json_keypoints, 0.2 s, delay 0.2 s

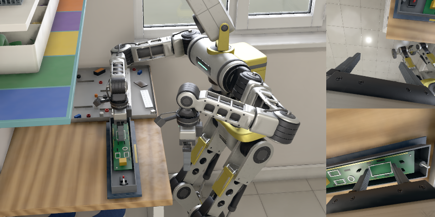R 435 -50 41, 1 0 -100, -28 -96 0, 61. L 358 380 199, 0 0 -100, -42 -91 0, 110. Base. Camera 894 1469 1075, -33 -80 -51, -92 39 -1
{"right": {"points": [434.3, -50.0, 161.1, 446.5, -11.0, 41.2, 423.9, -88.7, 41.0]}, "left": {"points": [358.5, 380.1, 318.6, 330.7, 321.0, 198.8, 385.7, 438.8, 198.4]}, "base": [0.0, 0.0, 0.000]}

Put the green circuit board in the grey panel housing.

{"right": {"points": [434.2, -50.3, 156.3, 446.3, -11.9, 36.4, 423.9, -88.6, 36.2]}, "left": {"points": [358.1, 380.1, 318.7, 330.3, 321.1, 198.9, 385.3, 438.8, 198.6]}}
